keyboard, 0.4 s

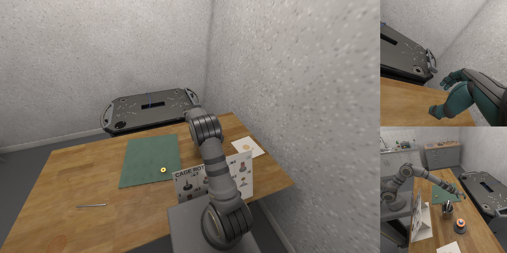R 13 603 682, -5 96 29, 29 -27 92, 47, tips 13 10 104, 20 70 105, 5 70 105. Base. Camera 817, 0 71 71, 100 0 0

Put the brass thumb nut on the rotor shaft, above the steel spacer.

> a54 f35 s67 k4 e3 j2
